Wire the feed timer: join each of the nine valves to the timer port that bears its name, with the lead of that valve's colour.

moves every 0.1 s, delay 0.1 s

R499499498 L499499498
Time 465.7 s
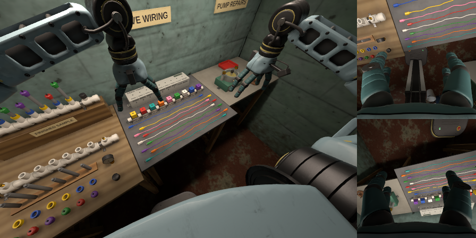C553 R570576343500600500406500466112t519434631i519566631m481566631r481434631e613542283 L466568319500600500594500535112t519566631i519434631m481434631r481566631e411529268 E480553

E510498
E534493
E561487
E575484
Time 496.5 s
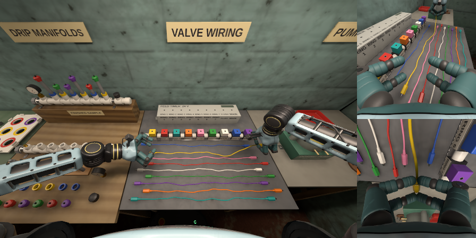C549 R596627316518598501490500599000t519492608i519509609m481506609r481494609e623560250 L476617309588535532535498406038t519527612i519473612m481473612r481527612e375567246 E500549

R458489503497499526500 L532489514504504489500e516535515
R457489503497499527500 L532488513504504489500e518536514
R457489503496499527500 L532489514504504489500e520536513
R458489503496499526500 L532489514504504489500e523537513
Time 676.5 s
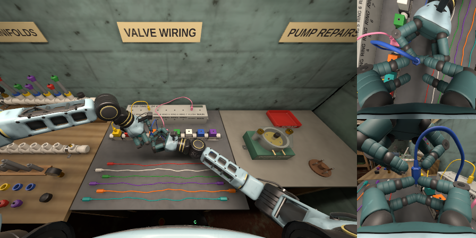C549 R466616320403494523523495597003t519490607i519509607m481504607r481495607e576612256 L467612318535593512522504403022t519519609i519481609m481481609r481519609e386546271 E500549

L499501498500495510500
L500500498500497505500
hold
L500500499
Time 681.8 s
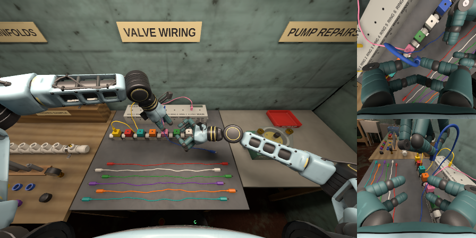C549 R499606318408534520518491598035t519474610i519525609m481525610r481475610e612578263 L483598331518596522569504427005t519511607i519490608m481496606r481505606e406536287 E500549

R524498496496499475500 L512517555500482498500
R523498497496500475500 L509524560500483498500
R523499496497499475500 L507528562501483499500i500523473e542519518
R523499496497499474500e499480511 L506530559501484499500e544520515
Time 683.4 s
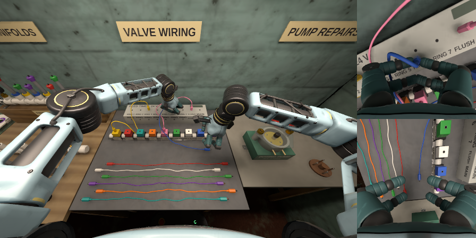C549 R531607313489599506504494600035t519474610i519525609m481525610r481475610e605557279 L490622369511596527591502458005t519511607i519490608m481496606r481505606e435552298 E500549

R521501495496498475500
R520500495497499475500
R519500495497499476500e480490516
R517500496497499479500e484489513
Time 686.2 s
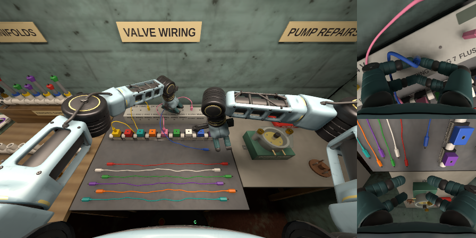C549 R543607311534594500500500600035t519474610i519525609m481525610r481475610e596550287 L491626373512596527590501456005t519511606i519490608m481496606r481505606e440557298 E500549

hold
L499507499
hold
hold
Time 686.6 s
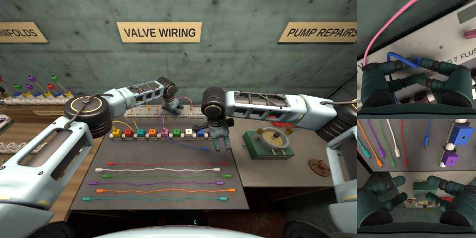C549 R543607311534594500500500600035t519474610i519525609m481525610r481475610e596550287 L491627374512595527590501456005t519511606i519490607m481496606r481505606e441557298 E500549

hold
L500508498
L500511498
L500515498
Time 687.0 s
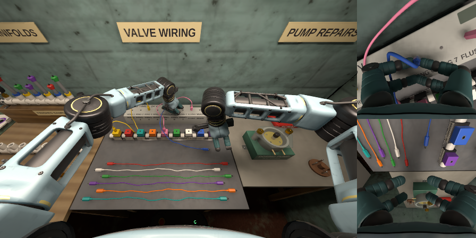C549 R543607311534594500500500600035t519474610i519525609m481525610r481475610e596550287 L491627374512595528590501456005t519511605i519490607m481496606r481505606e441558298 E500549

L499518498
L499518499t500485488i500523477
hold
L499514499
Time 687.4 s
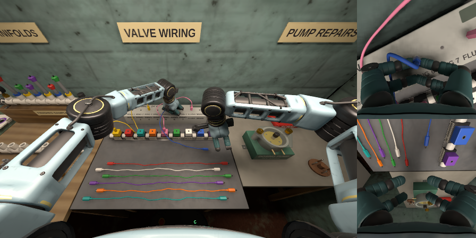C549 R543607312534594500500500600035t519474610i519525609m481525610r481475610e596551288 L491629375512595528590501456005t519511605i519490606m481496606r481505606e441559299 E500549

L499513499
L499509499
L499505499
L499501499
L499498499
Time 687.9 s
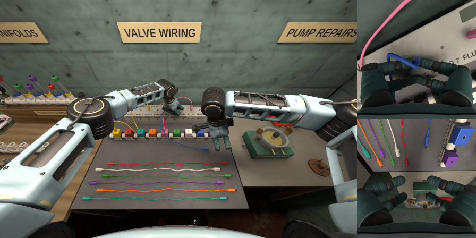C549 R543607311534594500500500600035t519474610i519525609m481525610r481475610e596551288 L491628374512595528590501456005t519511605i519490606m481496606r481505606e441559299 E500549

hold
hold
hold
Lm500519479r500480478
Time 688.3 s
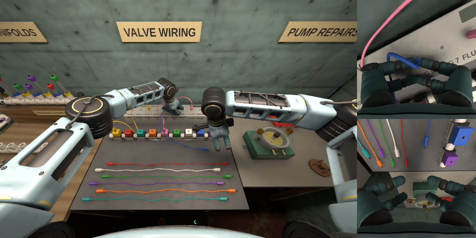C549 R543607311534594500500500600035t519474610i519525609m481525610r481475610e596550287 L491628374512596527590501456005t519511606i519490607m481496606r481505606e441558298 E500549

Lt500490492i500517485m500513487r500486486
Lt500501499i500503497m500497498r500502498
Lt500509503i500491502m500485503r500515503
L499500498t500510503i500488503m500484503r500516503
Lt500510503i500488503
Lt500504501i500493502
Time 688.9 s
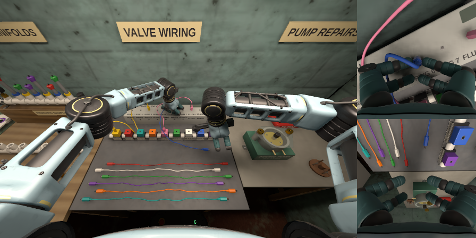C549 R543607311534594500500500600035t519474610i519525609m481525610r481475610e596550286 L491628373512596527590501456022t519520609i519482608m481483608r481516608e441558297 E500549

Lr500505501
Lt500499500r500504501
Lr500504501
hold
Li500501500
L500499499
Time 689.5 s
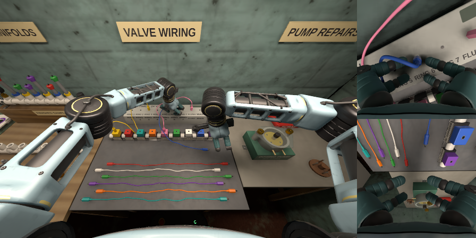C549 R543607311534594500500500600035t519474610i519525609m481525610r481475610e596550286 L491628373512596526590501456027t519522609i519478609m481479609r481522609e441558298 E500549

Lr500502502
L499497498
L498492496
L497486494e492488501
L494479490r500499500
L489475486r500498499
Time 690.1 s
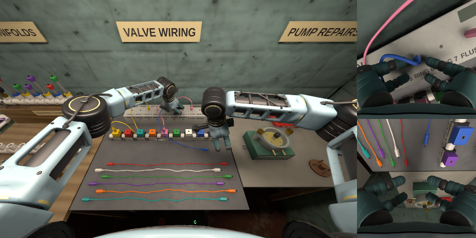C549 R543607311534594500500500600035t519474610i519525609m481525610r481475610e596550286 L491625372512596527590501456027t519522609i519478609m481479609r481524610e438555298 E500549

L479476484
L469479484
L457484486
L449489489
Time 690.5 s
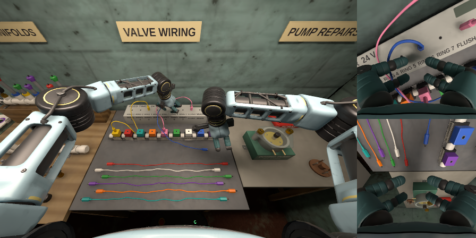C549 R543607311534594500500500600035t519474610i519525609m481525610r481475610e596550286 L484618368512596527590501456027t519522609i519478609m481479609r481522609e425549296 E500549

L444492492499500499500e456493486
L443494493
L445498495
L449502498499500500500
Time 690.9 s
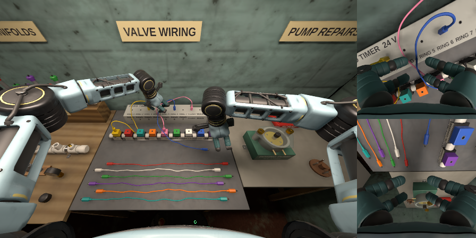C549 R543607311534594500500500600035t519474610i519525609m481525610r481475610e597550286 L467615366513596527590500456027t519522609i519478609m481479609r481522609e411547291 E500549

L456508501
L464512503499500500500
L474513504
L482511504
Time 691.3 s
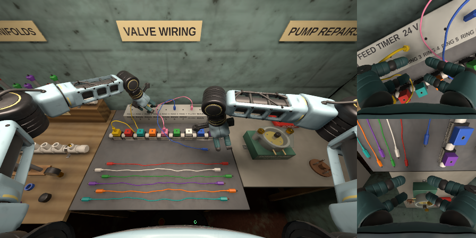C549 R543607311534594500500500600035t519474610i519525609m481525610r481475610e597550286 L453617366513596526590500456027t519522609i519478609m481479609r481522609e405549288 E500549

L490507502
hold
hold
hold
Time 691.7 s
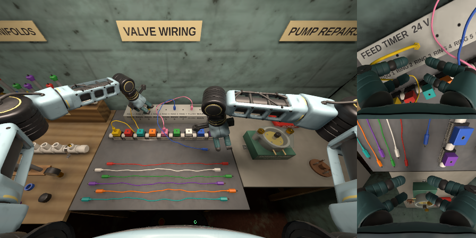C549 R543607311534594500500500600035t519474610i519525609m481525610r481475610e597550286 L449620367513596526590500456027t519522609i519478609m481479609r481522609e405550288 E500549

hold
L501501501t500495500i500505500m500505501r500495500
L502502503
L504504507t500499500i500501500m500501500r500499500
L506505509t500496497i500507496m500507496r500493496
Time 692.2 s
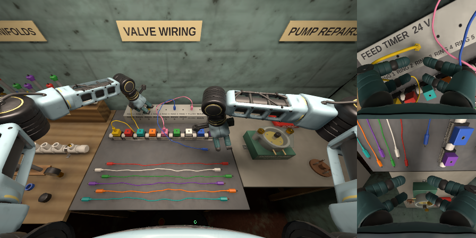C549 R543607311534594500500500600035t519474610i519525609m481525610r481475610e597550286 L450620368513596526590500456019t519518609i519482609m481483609r481518609e406551289 E500549

L506506511t500499500i500501500m500501500r500499500
L506506510500500501500t500495498i500507497m500507497r500493497
L505505508t500494496i500509494m500509494r500491494
L504504505t500500501i500499501m500498501r500501501
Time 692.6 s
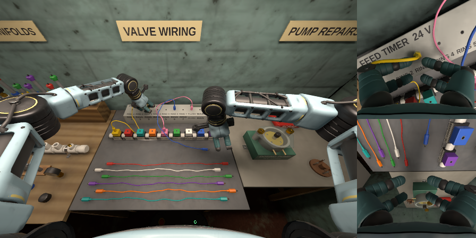C549 R543607311534594500500500600035t519474610i519525609m481525610r481475610e597550286 L451623372512596525590500456010t519514607i519488606m481488606r481512606e410552291 E500549

hold
hold
Lt500502501m500497502
hold
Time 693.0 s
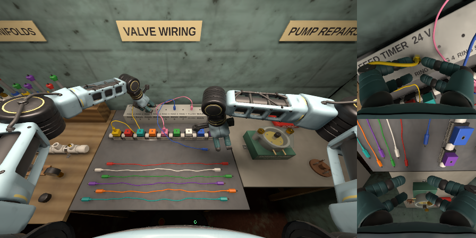C549 R543607311534594500500500600035t519474610i519525609m481525610r481475610e597550286 L452623373512596525590500456016t519516609i519484609m481484609r481516609e412553292 E500549

hold
Lt500495500i500505500m500505500r500495500
Lt500495500
Lt500495500
Lt500495500i500505500m500505500r500495500
Lt500500501i500505500m500505500r500495500
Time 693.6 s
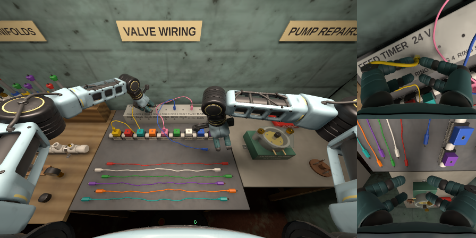C549 R543607311534594500500500600035t519474610i519525609m481525610r481475610e597550286 L452623373512596525590500456007t519511609i519489609m481489609r481511609e412553292 E500549

Lt500501500i500505500m500505500
Li500500499m500505500r500495500
Lm500505500r500495500
Lm500505500r500495500
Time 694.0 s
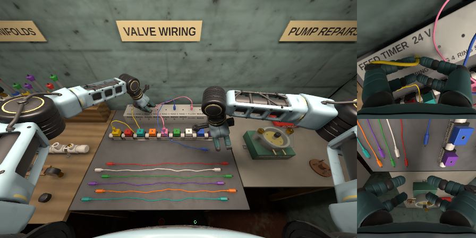C549 R543607311534594500500500600035t519474610i519525609m481525610r481475610e597550286 L452623373512596525590500456005t519512610i519491609m481493609r481507609e412553292 E500549

Li500499500m500506499r500495499
Lm500504499r500496499
Lt500498498i500503498m500504496r500496496
Lt500497498i500505498m500505495r500494495
hold
Li500503499r500495496
Li500503498
hold
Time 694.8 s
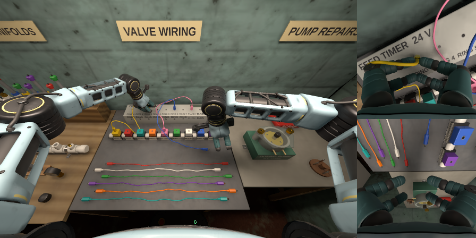C549 R543607311534594500500500600035t519474610i519525609m481525610r481475610e597550286 L452623373512596525590500456005t519512609i519491608m481494610r481506610e412553292 E500549

hold
L500502499t500495497i500507495m500509493r500491493
L500505499
L500509499500500499500t500494496i500508494m500510492r500490492
L499512499i500509494
R500500500 L499512499t500494496m500511491r500490491
L499512499t500494497i500509494r500489491e505503502
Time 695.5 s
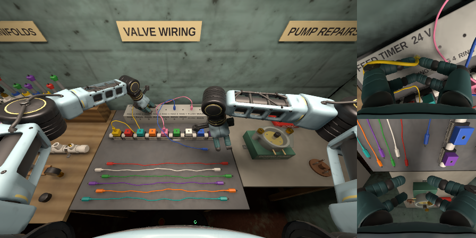C549 R543607311534594500500500600035t519474610i519525609m481525610r481475610e596550287 L452625373513596526590500456003t519511607i519491608m481495610r481505610e412554292 E500549

Lt500494497i500510494
L498511499t500493497i500510494m500512490r500488491
Li500511493m500513489r500488489
hold
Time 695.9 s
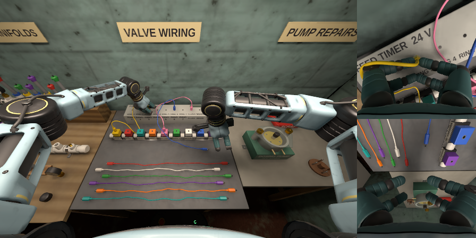C549 R543607311534594500500500600035t519474610i519525609m481525610r481475610e596550288 L452626374513595527590500456004t519511606i519491606m481495609r481505609e412554293 E500549

Lt500492496i500512492m500513488r500487488
hold
Lt500492495i500513491m500514487r500486487
hold
Lt500491495i500514491m500515487r500485487
Li500514490m500516486r500485486
L499508499
L499506499499500500500t500490494i500515489m500516484r500484485
L499503499500500500500
L500500499t500489493i500516488m500517483r500483483
L500498499500500500500
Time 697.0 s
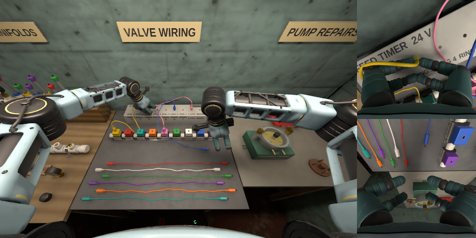C549 R543607311534594500500500600035t519474610i519525609m481525610r481475610e596550287 L452626373514595527590500456004t519511607i519491607m481495609r481505609e411554292 E500549

Li500517486m500518482r500482482
Lt500488491
Li500518484m500519481r500481481
hold
Lt500487490i500519483m500519480r500481480
hold
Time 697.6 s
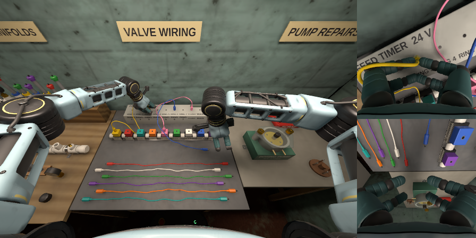C549 R543607311534594500500500600035t519474610i519525609m481525610r481475610e597550287 L452625373514595527590500456003t519511608i519491608m481495609r481505609e411554292 E500549

L500502499t500486489i500519481m500520478r500480479
L500505499
L500509499t500486488i500520480m500521477r500479478
L500513499
L500516499t500485487i500521479m500521476r500479476
L500518499499500500500
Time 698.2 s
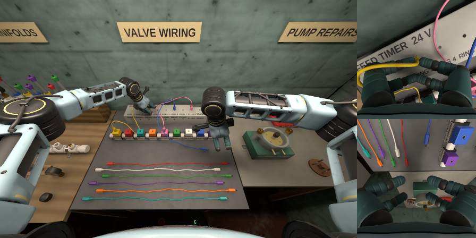C549 R543607311534594500500500600035t519474610i519525609m481525610r481475610e596550288 L452626374514595528590500456003t519510607i519491607m481495609r481504609e411555293 E500549

Li500521478m500522474r500478475
hold
hold
Lt500485488i500523478m500523472r500478473
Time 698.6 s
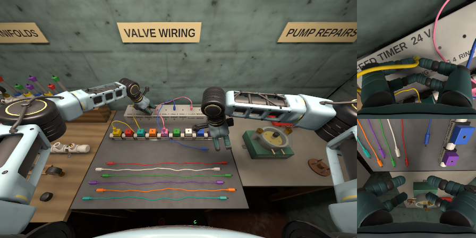C549 R543607312534594500500500600035t519474610i519525609m481525610r481475610e596551288 L452626375515594529590500457004t519510605i519490606m481496609r481504609e411555293 E500549

hold
Lt500484488m500523471r500477472
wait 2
L499513499
L499510499
L499506499
L499503499
L499500499
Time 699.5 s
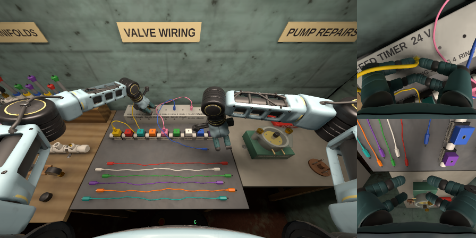C549 R543607311534594500500500600035t519474610i519525609m481525610r481475610e596550288 L452626374514595528590499456004t519510606i519490606m481496609r481504609e411555292 E500549

L499498499
L500498499t500484486i500523476
hold
hold
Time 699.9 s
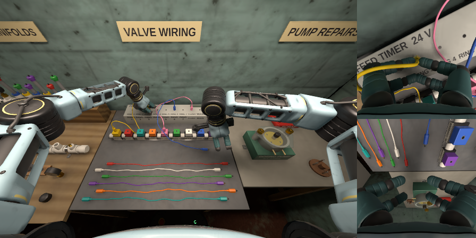C549 R543607311534594500500500600035t519474610i519525609m481525610r481475610e597550287 L452625373514595527590499456003t519511607i519491608m481496609r481504609e411554291 E500549

R500501499501503500500t500505499i500495500m500495499r500505499
R499503500501506501500t500510499m500491499r500509499e498496501 Lt500488490i500517483m500517480r500484481
R499506501502511502500t500509499e499493501 Lt500499498i500503495m500501494r500500494e503499502
R498508502503515503500i500495500e500494500 Lt500507502i500491501m500487500r500513500
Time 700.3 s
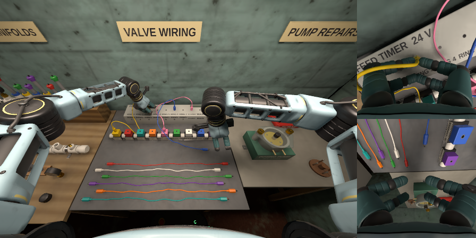C549 R543608311534594499506499600023t519482609i519521609m481519609r481481609e596550287 L452626373514595527590499456003t519511607i519491607m481495608r481505608e411554291 E500549

R498510503504518504500t500501499i500497499m500498499r500503499 Lt500509502i500489502m500486501r500514501
R497511504504521505500t500505497i500491495m500493496r500507496 L500499499t500510503i500488503
R498512504504522506500t500501500i500497500m500499500r500501500 L499498499t500505501i500491502
R497513504504523506500t500500501 L499496498t500501500i500494501
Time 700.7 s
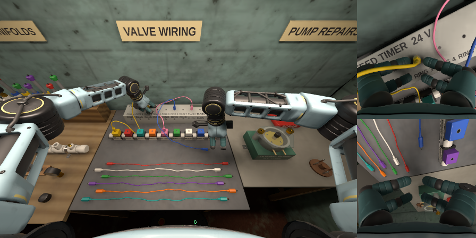C549 R542611312528596496527496596013t519486607i519515607m481514607r481486607e597549286 L452625373514595527590499456024t519520609i519480609m481482609r481518609e411553291 E500549

R498513504504523505500 L499491496
R497513503504523505500i500501501 L498485494m500499500
R497512503504523505500 L495478489
R497512503505523505500 L493471485i500501500
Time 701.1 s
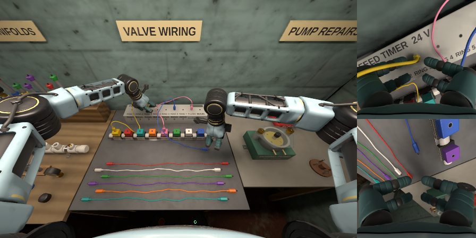C549 R541615314522597494551494586015t519484609i519516609m481516609r481484609e598552285 L451621372514595527590499456026t519520609i519477610m481481609r481519609e408551290 E500549

R497512503505523505500 L491462480
R497512503505523506500 L489456477i500502500e477479485
R497513503504522506500 L489449476i500502500e478477484
R497513504504522505500 L490447475500501500500e480477484
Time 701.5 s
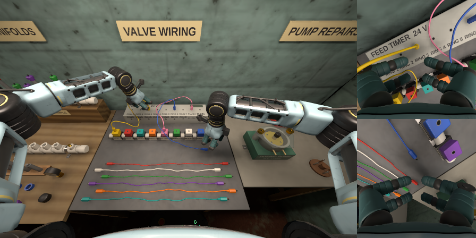C549 R540620315514599494572494569016t519484609i519516609m481516609r481484609e600555284 L448608365514595528590500456024t519520609i519479609m481481609r481519609e401545285 E500549

R497513503504523505500e504511496 L495451474500503499500i500501500e481481483
R498512504505523505500 L500460472501507498500i500501500e481487482
R498512504505523505500 L507474469502512496500e481494482
R498512504505523505500 L513487466503517495500e480501481
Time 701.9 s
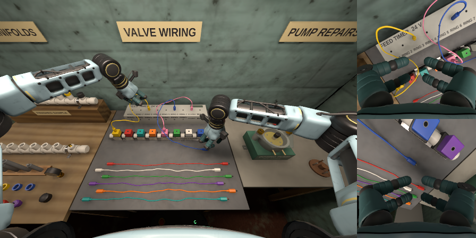C549 R539624317507600496587496549016t519484609i519516609m481516609r481484609e601558283 L448595357517594528587499451023t519520609i519480609m481481609r481519609e394540279 E500549

R497512503504521505500 L518497464504520494500e481506482
R497511502504520505500 L520502463505522494500e481509481
R498509502503516504500 L522505462506523493500e483510482
R499506501503512503500 L523506462505523493500e485509483
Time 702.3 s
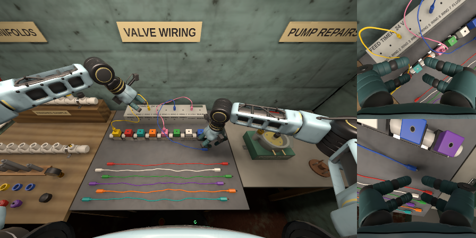C549 R538628318502600499596499528016t519484609i519516609m481516609r481484609e603561281 L454595346530591528574497432023t519520609i519480609m481481609r481519609e387542273 E500549

R499503500502507502500 L523506462505523493500
R500502499 L523506462505524493500
L523506462505524492500
L523506462506523492500
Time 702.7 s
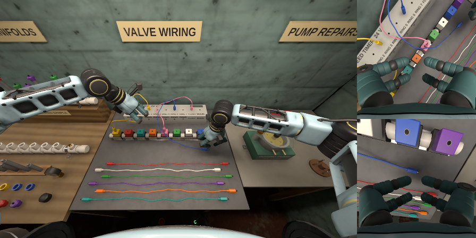C549 R537629318500600500598500522016t519484609i519516609m481516609r481484609e603561281 L462596334543587524554497416023t519520609i519481609m481481609r481519609e383545267 E500549

L522506464505522493500
L520506467505521494500
L516504473504517495500
L513503479503513496500
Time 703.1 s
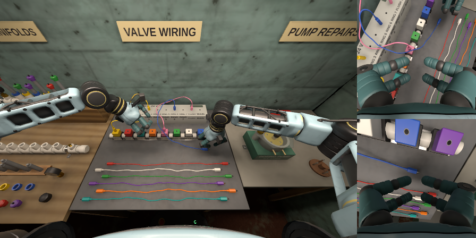C549 R538629318500600500598500522016t519484609i519516609m481516609r481484609e603561281 L468598324554582518533500406023t519520609i519481609m481481609r481519609e381548264 E500549

hold
L504501493
hold
hold
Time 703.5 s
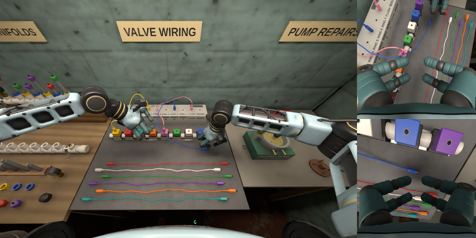C549 R538629318500600500598500522016t519484609i519516609m481516609r481484609e603561281 L470599321557581516527500404023t519520609i519481609m481481609r481519609e380549263 E500549

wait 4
R501499499
L501500499
hold
hold
hold
R501500500t500505500i500495500m500495500r500505500
R501501500500499500500 L500499499
R502501501500497500500t500505500i500495500r500505500
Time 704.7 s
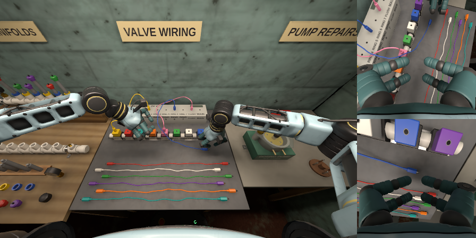C549 R538629319500600500598500522012t519486609i519514609m481514609r481486609e603561281 L471599321557581516527500404023t519520609i519481609m481481609r481519609e380549263 E500549

R503502501500496500500t500505500i500495500m500495500r500505500
R504505501500496500500t500505500i500495500m500495500r500505500
R504509501500496500500t500505500i500495500r500505500
R503516500t500504500i500495500m500495500r500505500
